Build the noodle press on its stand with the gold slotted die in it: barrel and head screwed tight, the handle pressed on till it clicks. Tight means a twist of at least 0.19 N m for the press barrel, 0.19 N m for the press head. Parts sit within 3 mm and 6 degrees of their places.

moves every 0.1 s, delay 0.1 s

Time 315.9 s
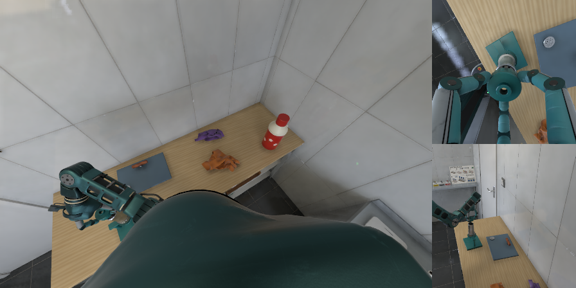C557 R384663276496600494539507592051t500467651i530517652m470517651e450628269

R500514500
R500512500
R500507500
R500502500
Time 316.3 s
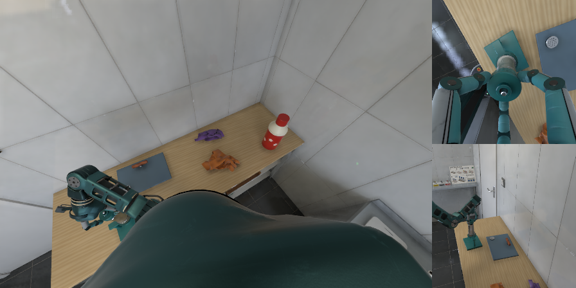C557 R384669275496600494539507592051t500467651i530517652m470517651e451629268

hold
hold
R501504500
R500507500
R500508500
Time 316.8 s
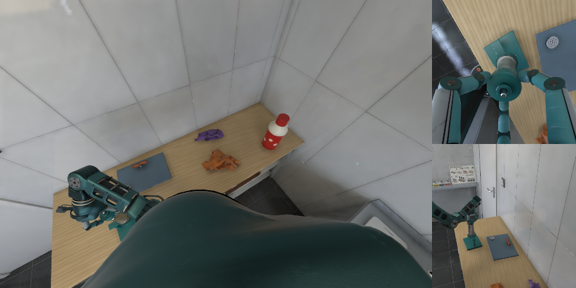C557 R384670275496600494539507592051t500467651i530517652m470517651e451629268

R500506500
R500504500
R500503500500501501500
R501501500500506501500
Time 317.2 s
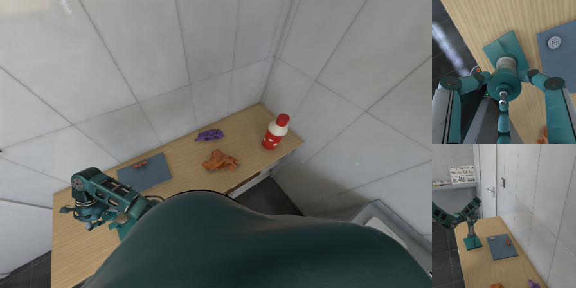C557 R384673275496600494539507592051t500467651i530517652m470517651e452630268

R501500499500514500500
R501501499501530499500
R501501499501546499500
R501501499500553500500
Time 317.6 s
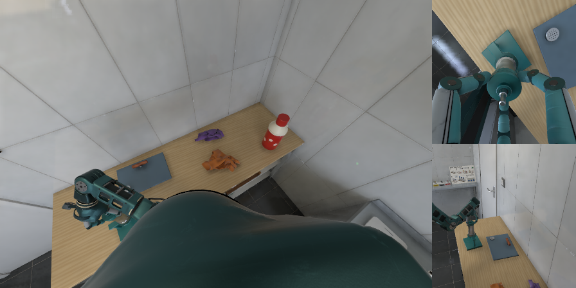C557 R384673276495600496560506580051t500467651i530517652m471517651e456633266

R502501499500553500500
R501501499500544500500t500520493i472483485
R501501499500533500500
R501501499501518500500
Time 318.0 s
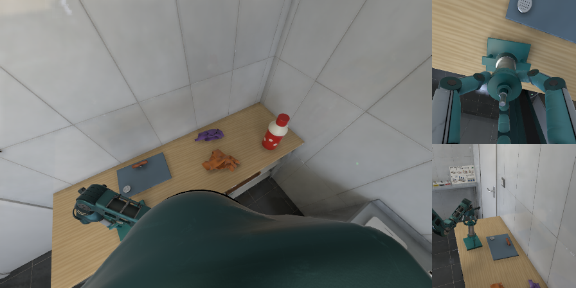C557 R384673276493600500598507518051t500467651i530517652m471517651e464638258

R501501499501506500500
hold
hold
R501501499500503499500t500511497i485491494m514492495
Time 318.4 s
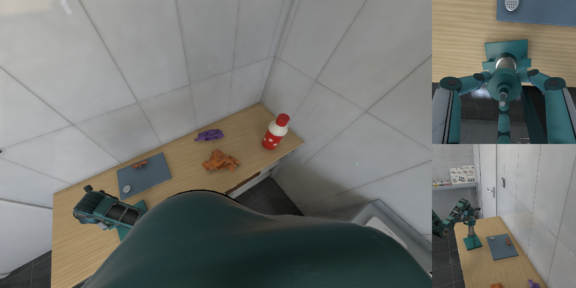C557 R384673276493600502600507502051t500467651i530517652m471517651e465639257

R501501499500506499500t500499500i499500500m501500500
R501501499500505500500i501500500m499500500
Rt500499500i501500500m499501500
R501501500500492499500t500499500i501501500m498501500
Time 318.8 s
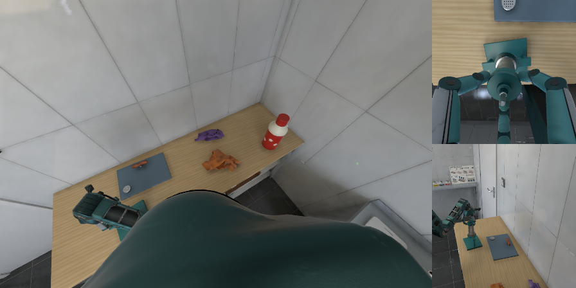C557 R384673275493600502600507496055t500464652i531518652m470518651e465639256

R501500500500481498500t500498500i501501500m498501500
R500499501500467498500t500497500i502501500m497502500
R499499501500456498500
R499499501500451498500
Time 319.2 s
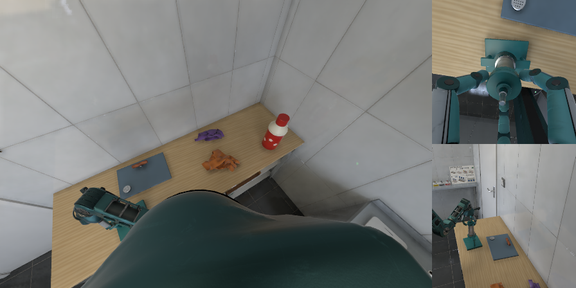C557 R384674275495600501597505524060t500461652i533519652m467519652e463638259

R499499501500451498500t500499500i502501500m499501500
R499499501501450498500m498501500
R499499500501453499500t500499501m498501501
R500499500501464499500
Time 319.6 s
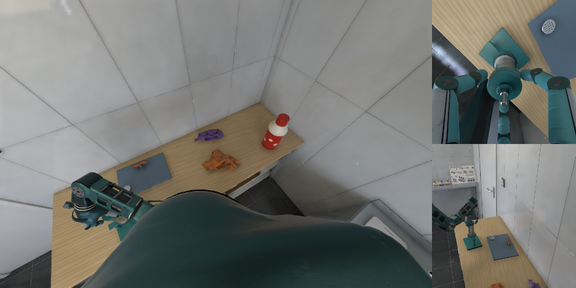C557 R384673275498600499554501584064t500460652i535520652m465520652e454632265

R500500500501476499500t500499500
R500500500500488499500
R500500500500497500500
hold
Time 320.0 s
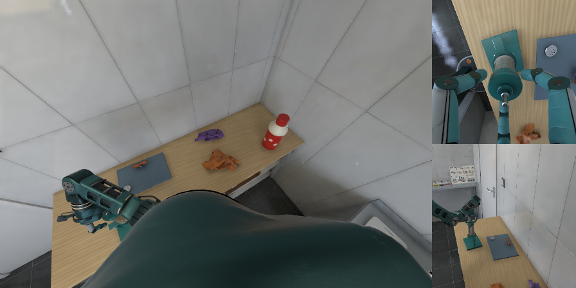C557 R384673275500600500518500598066t500459652i535520652m464521652e448627268

hold
R500499500500497500500t500502500i498499500m502499500
R500499500500495500500t500504500i496498500m504498500
R500500500500496500500t500504500m504497500
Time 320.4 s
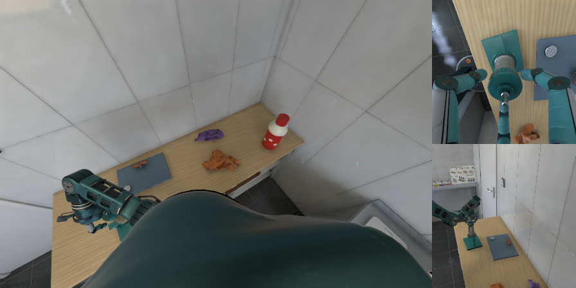C557 R384673275499600500516500599065t500459652i535520652m464521652e447627268

R500501500500497500500t500504500i496498500m504497500
R500500500500500500500t500504500i500500501m504497500
R501500500500504500500t500501500m501500500
R501500500500510500500t500505498i491495497m509495497
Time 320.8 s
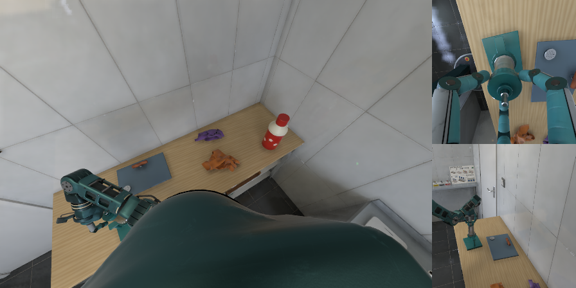C557 R384673275499600500512500599056t500464652i532519652m469518653e447626268

R500500500500518500500t500514495i479488492m520489492
R500500500500532500500t500523491i470483485m529483485
R500500500500544500500i471483486
R500499500500549500500i472484487
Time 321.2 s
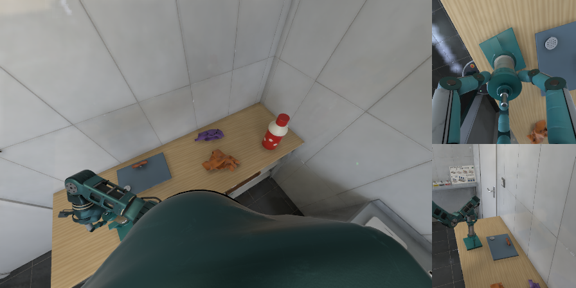C557 R384674275500600500541500591051t500466651i531518652m471517652e451630266

R501499500500550500500m527484486
R501500500501550500500
R501500500501548500500
R501499500500537500500
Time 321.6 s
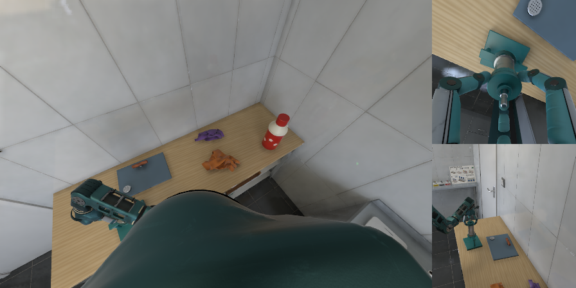C557 R384674276500600500592500539051t500466651i530518652m471517651e460636261

R501499500500524500500
R501499500501512500500
hold
R501499500500500500500
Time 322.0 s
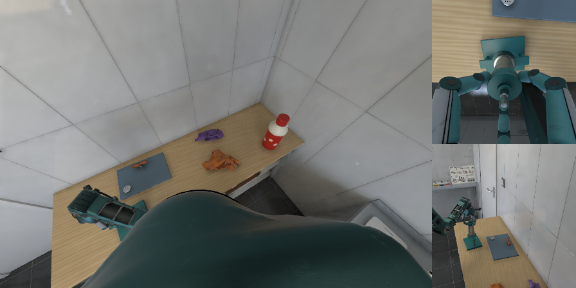C557 R384674276500600500600500500051t500466651i530518652m471517651e462637257

hold
Rt500516494i479487491m521487491
R501499500500503500500t500506499i492496498m507495498
R501499500500506500500t500499500i501500500m499500500
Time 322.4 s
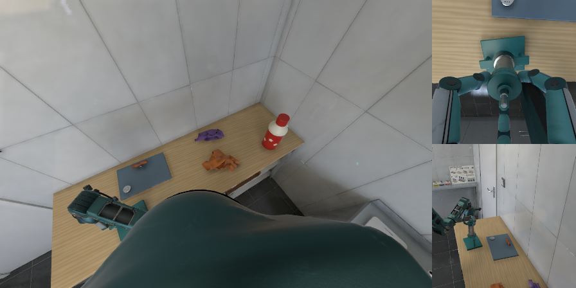C557 R384674275500600500600500499051t500466651i531518652m471517652e462637257

R501499500500505500500t500499500
R501500500t500499500i501501500m499501500
R501500500500492500500t500498500i501501500m499501500
R501500500500480499500t500497500i503502500m497502500
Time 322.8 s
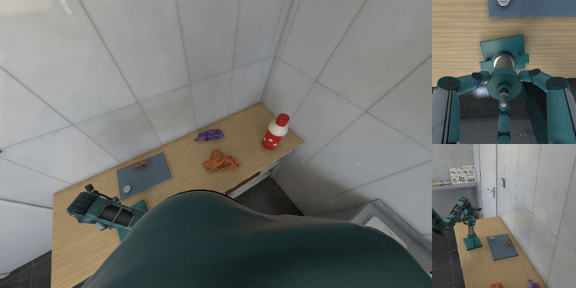C557 R384674276500600500600500495056t500463652i533519652m469518652e462637257

R501500500500466499500
R500500500500455500500i501501500
R499500501500451501500m498501500
R500500501500450500500t500499500i501500500m498501500
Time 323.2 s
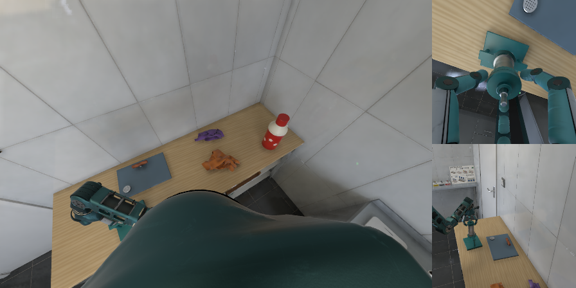C557 R384674275500600501587499549062t500461652i535520652m467519652e459636261

R500500500499450500500t500498500
R499499500499452500500
R499499501500463500500m499501500
R500499500500476500500t500499501
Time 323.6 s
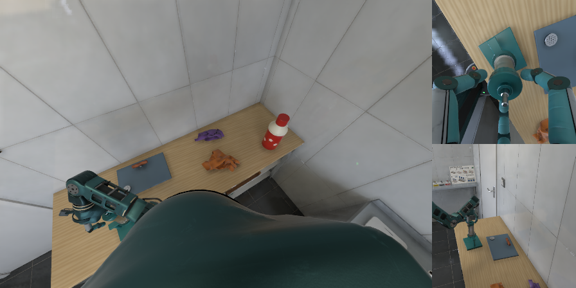C557 R384674275499600500533500594065t500459652i535520652m465520652e451630266

R500500500500488499500
R500500500
hold
hold
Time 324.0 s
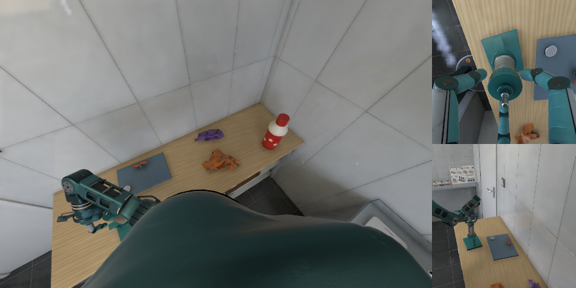C557 R384674275500600500517500598066t500458653i535520652m464521652e447627268

R500500500500498500500t500503500i498499501m502499501
R500500500500495500500t500505500i496498501m504498501
R500500500500495500500t500505500i496498500m504498500
Rt500506500i495497500m505497500
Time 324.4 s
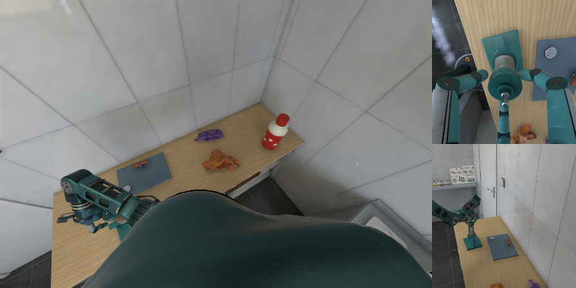C557 R384674275500600500513500599060t500462653i533519653m467519653e447626268

R500500500500501500500t500502499i497498499m503498499
R501500500500504500500t500509497i487493496m512493496
R501500500500510500500t500517493i477487490m522487490
R500500500500518500500t500523491i470482485m529483486
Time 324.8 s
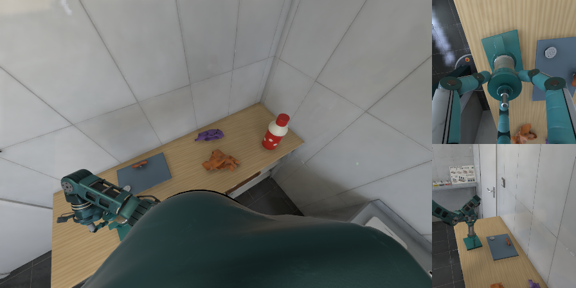C557 R384674275500600500516500599053t500466652i531518652m470517652e447626268

R500499500500531500500m528484487
R501499500500544501500t500521492
R501499500500549501500
R501499500500550500500
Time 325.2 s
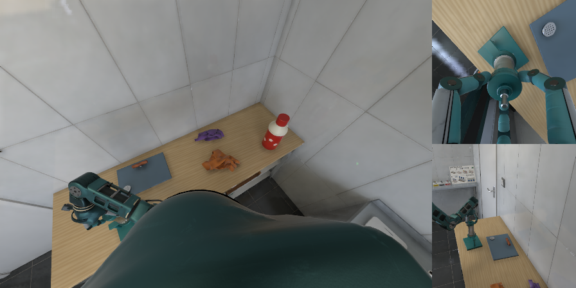C557 R384674276500600500564500577051t500467651i530518652m471517652e454631265

R501499500500550500500m527485487
R501499500501548500500
R501499500501537500500
R502499500501524501500
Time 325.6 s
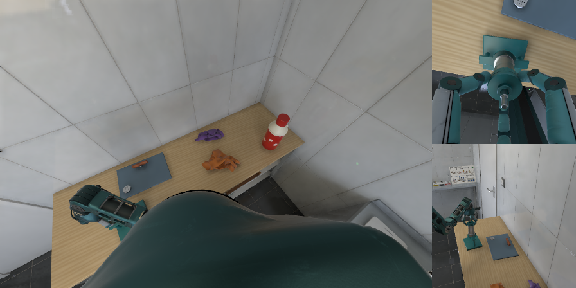C557 R384674275501600500599499515051t500467651i530518652m471517652e461636259

R502499500501512501500
hold
R502499500500500499500
hold
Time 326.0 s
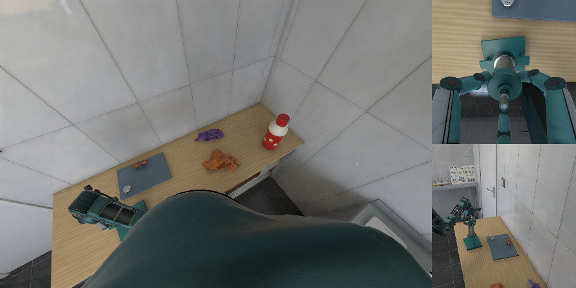C557 R384674275500600500600500500051t500467651i530518652m471517652e462638257

hold
R502499500500503500500t500516494i478486490m521488491
R502499500500505500500t500506499i492495498m507496498
R502499500501505500500t500499500i501500500m499500500
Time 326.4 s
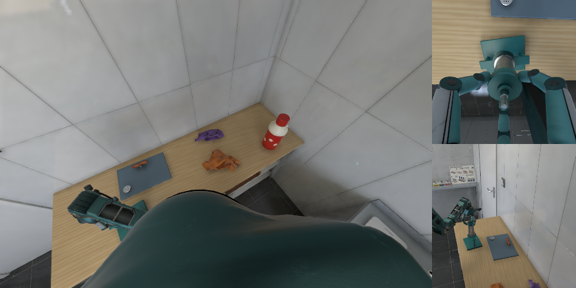C557 R384674275500600500600500496051t500467651i530518652m471517652e462637257

R502499500501502500500t500499500
R502500500500492499500t500499500i501501500m499501500
R501500500500480499500t500499500i502501500m498501500
R501500500500466500500t500497499i503502500m497502500
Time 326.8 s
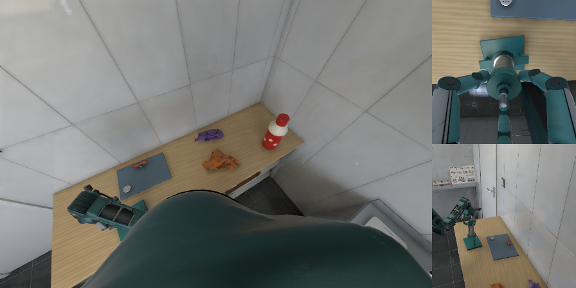C557 R384674276500600501600500503056t500463652i532519652m469518652e462637257

R501500500500455500500
R500500501500451500500
R499500501499450500500t500499500m498501500
R499499501499450500500t500499501m498501500
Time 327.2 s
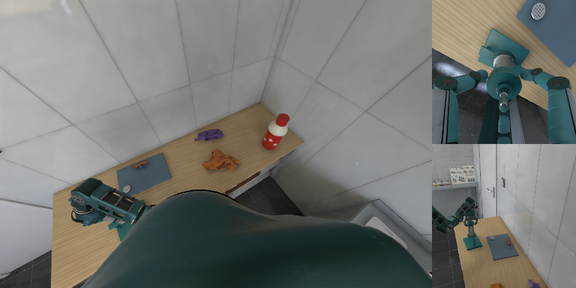C557 R384674275500600501577499564062t500460651i535520652m467519652e458635262

R499499500500452500500
R499500500500463500500t500499501i501500500
R500500500499476500500m499501500
R500499500499488499500t500499500
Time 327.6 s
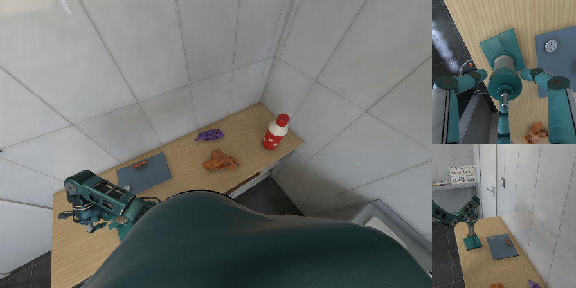C557 R384674275499600500524500597065t500459652i535520652m465520652e450628267

hold
hold
hold
R500500500501498500500t500504500i496498500m504498500
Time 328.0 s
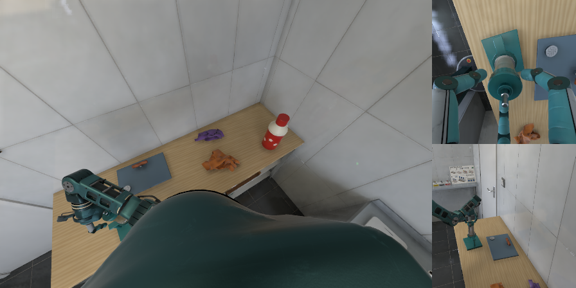C557 R384674275500600500518500598066t500458652i536521652m464521652e447627268

R500500500500495500500
R500500500500495500500t500504500i496498500
Rt500504500i496498500m504498500
R501500500500500500500t500504500i496498500
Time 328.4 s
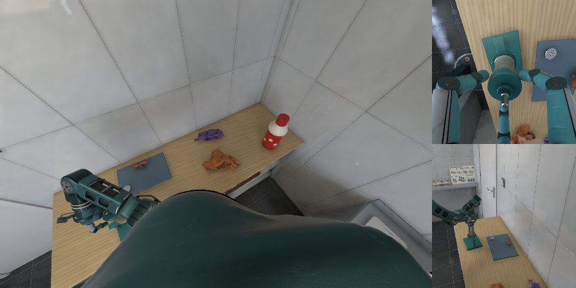C557 R384674275500600500512500599058t500463652i532519652m468519652e447626268

R501500500500504500500t500501500i499500500m500500501
R501500500500510500500t500506498i491495497m508496498
R501500500500518500500t500515495i480488492m519489492
R501500500500532500500t500523491i470482485m529483486
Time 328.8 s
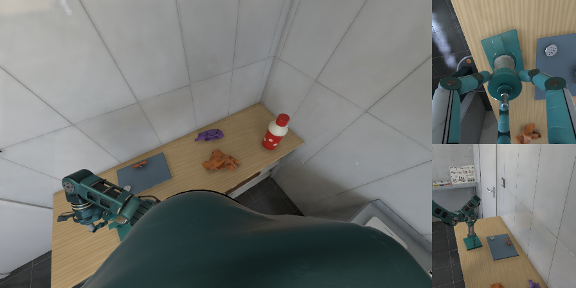C557 R384674276500600500522500597053t500466652i531518652m470517652e448627268

R501500500500544500500
R501500500500549500500
R501500500501550500500m527485487
R501500500501550501500
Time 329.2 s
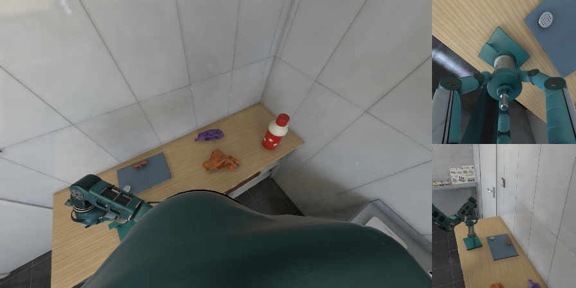C557 R384674276501600500577499564051t500467651i530518652m471517651e456633264

R502500500500549501500
R502499500500538500500
R502500500501524500500
R502499500501512500500
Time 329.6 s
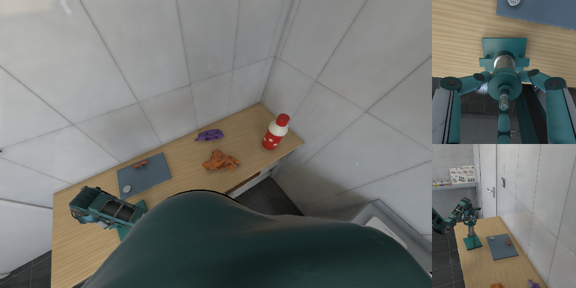C557 R384674276500600500600500506051t500467651i530518652m471517651e462637258

R502499500
hold
hold
R502499500500503500500t500511497i484491495m514492495
R502499500500505500500t500501500i499500500m501500500
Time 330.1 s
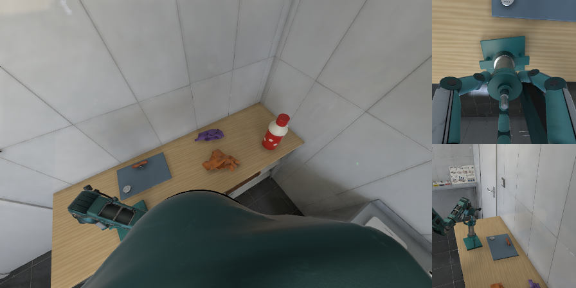C557 R384674275500600500600500500051t500467651i530518652m471517651e462637257

R502500500500505500500t500499500i501500500m499500500
R502500500500502499500t500499500i501501500m499501500
R502500500500492499500t500499500i501501500m499501500
R501500500500480500500t500499500i502501500m498501500
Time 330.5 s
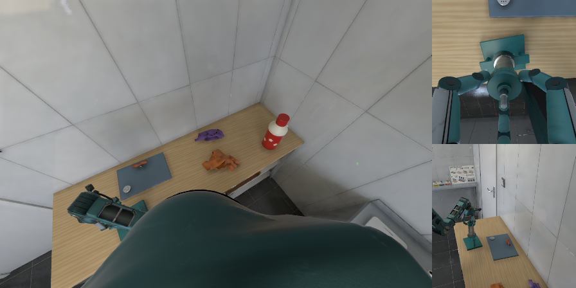C557 R384674276500600500600500494056t500464652i532519652m470518652e462637257

R500500500500466500500t500497499i503502500m497502500
R500500500500455500500i502501500
R500499501500451500500
R500500501500450500500t500499500m498501500
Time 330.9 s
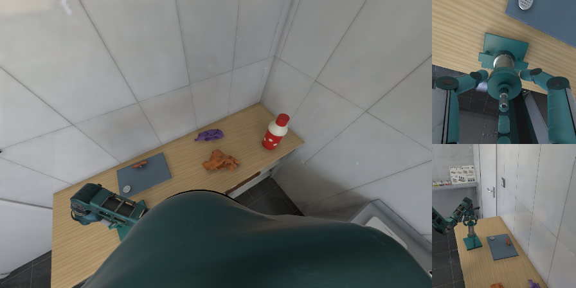C557 R384674275500600501592499540062t500461651i535520652m467519652e459636261

R499500501500450500500t500499501i501501500m498501500
R499499500499452500500
R499499500499463500500t500499501
R500500500500476500500
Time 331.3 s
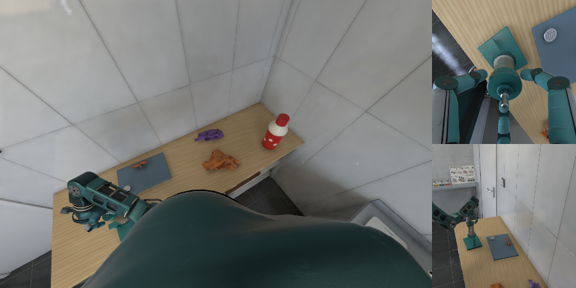C557 R384674275500600501539500592065t500459652i535520652m465520652e451630266

R500500500500488500500
hold
hold
R500500500500498500500t500503500i498499500m502499500
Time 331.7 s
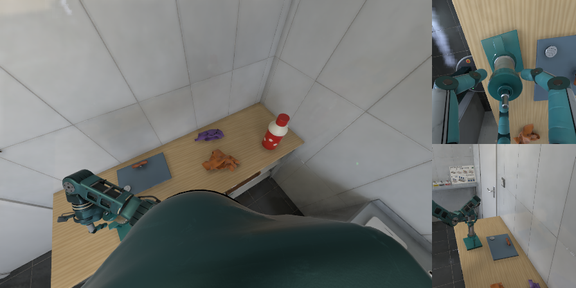C557 R384674275499600500517500599065t500459653i536521652m465520652e448627268

R500500500500495500500t500505500i496498500m504498500
R500500500500495500500t500505500
Rt500505500i496498500m504498500
R500500500500501500500t500504500i496498500m504498500
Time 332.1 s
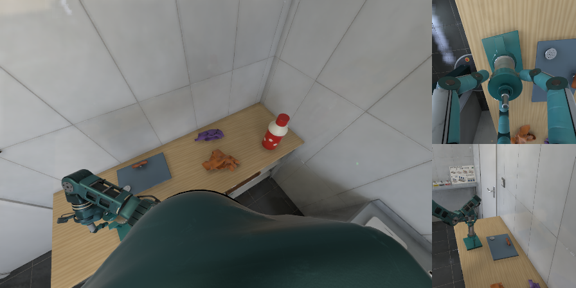C557 R384674275499600500512500599058t500463653i533519652m468519652e447626268

R501499500500504500500t500502500i498499500m502499500
R501500500500510500500t500510497i487492496m513493496
R500500500500518499500t500519493i475486489m524486490
R500500500500532499500t500523490i470482485m529484486
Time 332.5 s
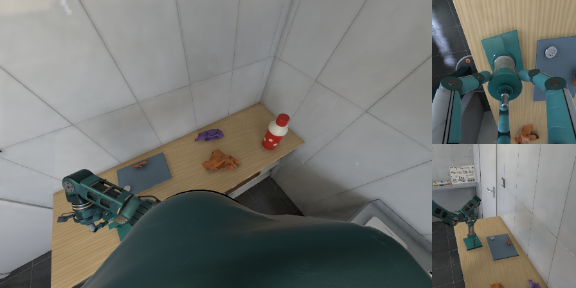C557 R384674275499600500519500598054t500466652i532518653m470517652e448627268

R501500500500544500500t500522491i471484486m527484487
R502499500500549501500t500521492i473484487
R502500500501550501500
R502500500501550500500t500520492
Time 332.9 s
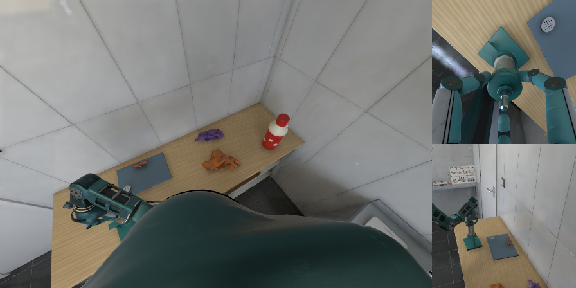C557 R384674275500600500571500570051t500468652i531518652m471517652e456633264

R502499500500548500500
R502499500500537500500
R502499500501524500500
R502499499501512500500
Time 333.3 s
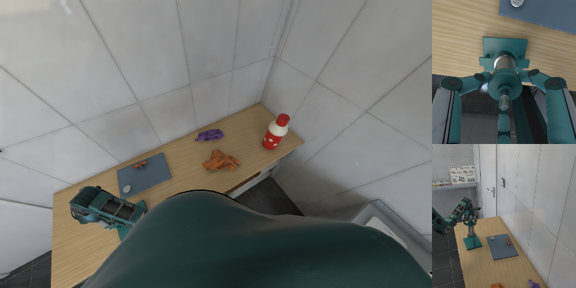C557 R384674276500600500599500511051t500467652i531518652m471517652e461637258

hold
hold
R502499500500503500500t500515495i479488492m520489492
R502499500500505500500t500505499i493496498m507496498
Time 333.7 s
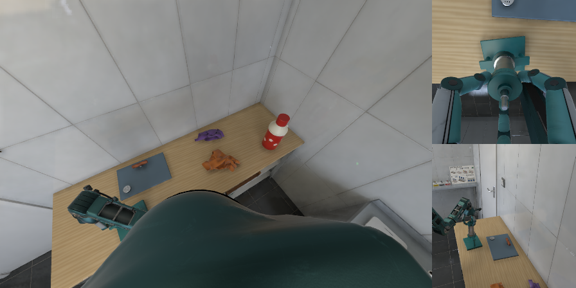C557 R384674275500600500600500500051t500467652i531518652m471517652e462637257

R503499499501505500500t500499500i501500500m499500500
R502500499500502500500t500499500
R502500500500492499500t500499500i501501500m499501500
R502500500500480499500t500499500i501501500m498501500
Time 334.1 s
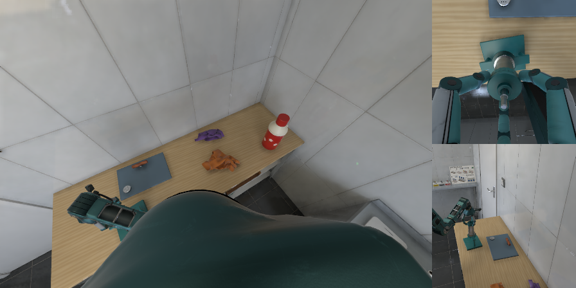C557 R384674275499600500600501493055t500465652i532519652m469518652e462638257

R501500500500466500500t500496499i504502500m496503500
R500500500500455500500t500495499
R500500501500451500500i502501500m497502500
R500500501500450500500t500498500
